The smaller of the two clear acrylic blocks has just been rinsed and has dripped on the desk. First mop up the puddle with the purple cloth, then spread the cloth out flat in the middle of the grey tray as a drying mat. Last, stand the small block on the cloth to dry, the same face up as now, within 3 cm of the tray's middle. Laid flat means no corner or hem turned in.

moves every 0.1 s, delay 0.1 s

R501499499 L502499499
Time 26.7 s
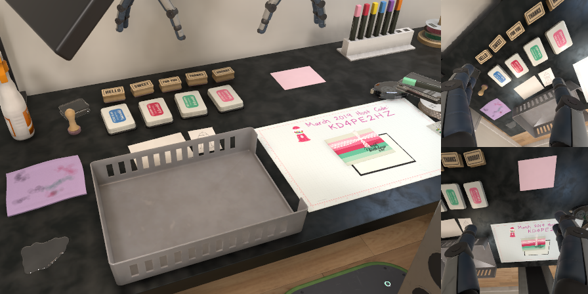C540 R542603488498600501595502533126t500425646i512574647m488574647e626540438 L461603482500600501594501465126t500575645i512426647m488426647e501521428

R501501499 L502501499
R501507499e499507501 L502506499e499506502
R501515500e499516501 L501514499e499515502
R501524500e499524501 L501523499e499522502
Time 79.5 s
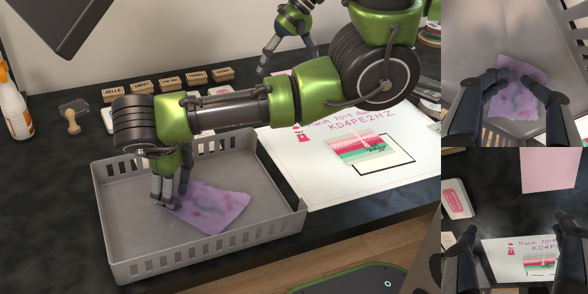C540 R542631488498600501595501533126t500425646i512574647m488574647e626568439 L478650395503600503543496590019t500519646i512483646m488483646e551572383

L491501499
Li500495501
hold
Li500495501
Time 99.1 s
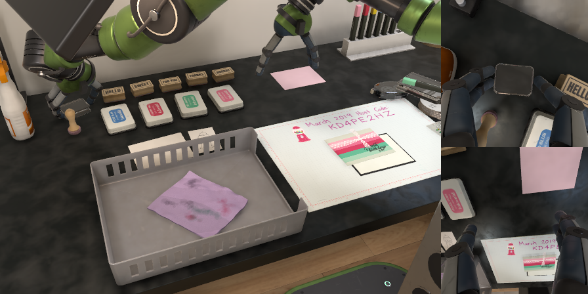C540 R542631488498600501595501533126t500425646i512574647m488574647e626585439 L410650473470590532577503564063t500540646i512461647m488460646e484561411

Lt500499500i500501500m500505500
Lt500499500i500501500m500501500
Lt500492499i500506500m500505500
Lt500485498i500511499m500510499
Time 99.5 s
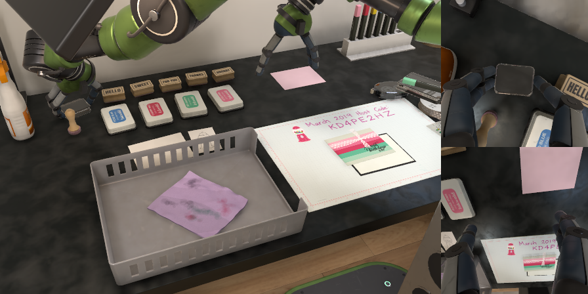C540 R542631488498600501595501533126t500425646i512574647m488574647e626585439 L410650473470590532577503564062t500540646i512461647m488461646e484561411

Lt500482496i500514498m500513498
Lm500514498
Lt500483497i500515498m500515498
R501499499 Lt500484497
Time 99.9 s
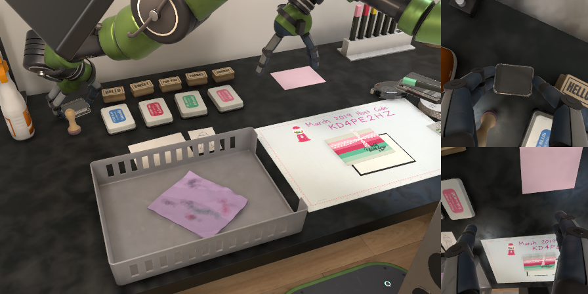C540 R542631488498600501595501533126t500425646i512574647m488574647e626585439 L410650473470590532577503564058t500537645i512462647m488461646e484561411

hold
hold
L502490500
L502480500
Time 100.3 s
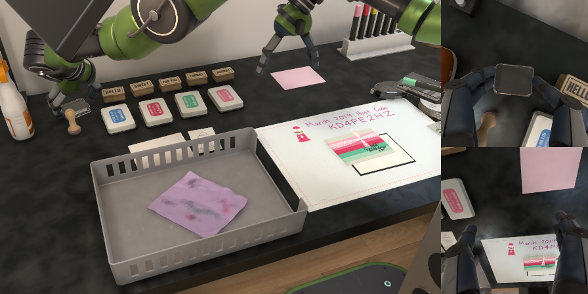C540 R542631488498600501595501533126t500425646i512574647m488574647e626585439 L410650473470590532577503564058t500537645i512462647m488461646e484561411

L502464500
L504451499
L511444493500499500500
L519446486500497500500
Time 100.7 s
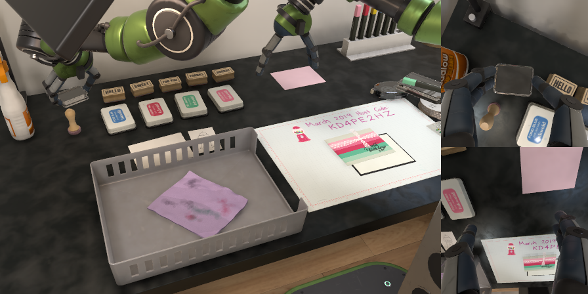C540 R542631488498600501595501533126t500425646i512574647m488574647e626585439 L411638473470590532577503564058t500537645i512462647m488461646e489567408

L531461473500494500500
L541477463500492500500
L548490455500491500500
L551495452500491500500
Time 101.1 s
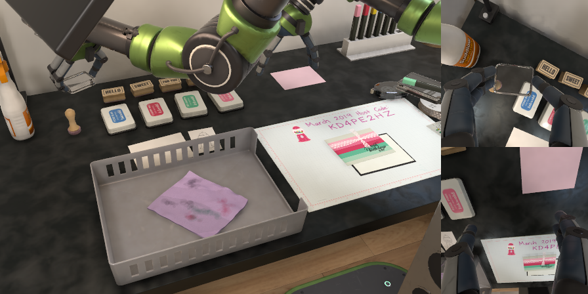C540 R542631488498600501595501533126t500425646i512574647m488574647e626585439 L421626464468590530572503569058t500537645i512462647m488461646e503577401

L550497451500491500500
L550499450500491500500
L549500450500491500500
L548500449500491500500i500508498m500517497
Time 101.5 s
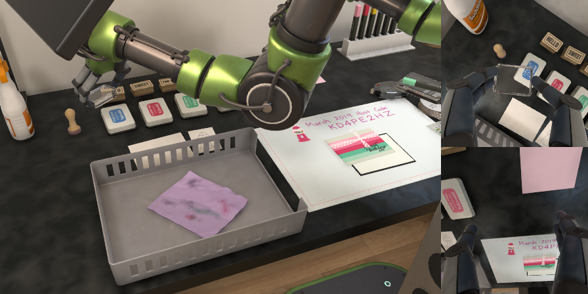C540 R542631488498600501595501533126t500425646i512574647m488574647e626585439 L440625446464590526563503577055t500536645i512467646m488461647e529588388

L548500449500491500500
L548500450500491500500
L548500450500490500500
L547500450499490500500
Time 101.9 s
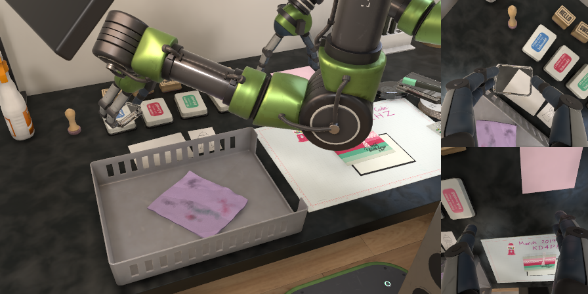C540 R542631488498600501595501533126t500425646i512574647m488574647e626585439 L456625428461590522555503584055t500536645i512466646m488461647e550589381

L547500449499491500500
L547502450499491500500
L546506451500491499500
L545511453500492500500
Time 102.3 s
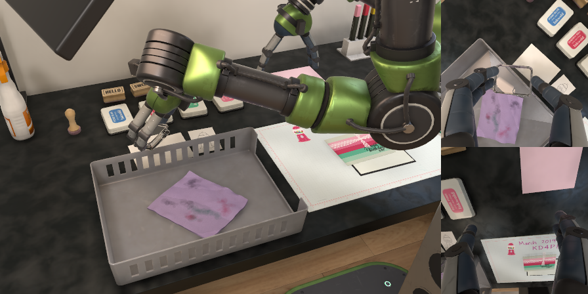C540 R542631488498600501595501533126t500425646i512574647m488574647e626585439 L471626411459590517545503589055t500536645i512466646m488461647e571586381

L541518457500494500500
L537525462
L531530467
L526531473
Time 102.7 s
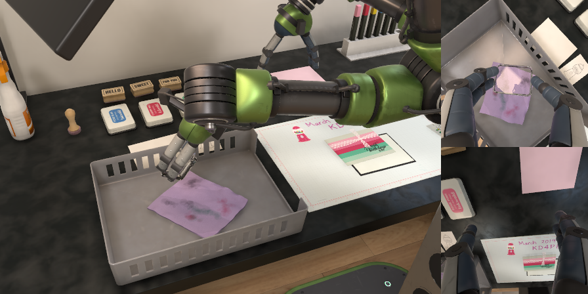C540 R542631488498600501595502533126t500425646i512574647m488574647e626585439 L484633398458590516541503591055t500536645i512466646m488461647e584580390

L519528480
L513523487
L508519493
L504517496
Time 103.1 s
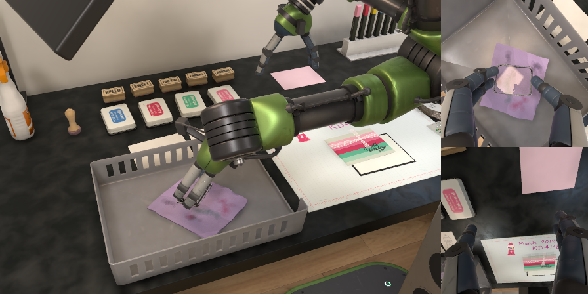C540 R542631488498600501595501533126t500425646i512574647m488574647e626585439 L489641393458590516541503591056t500536645i512466646m488461647e585579396

L502516498
L501514498
L501509499
hold
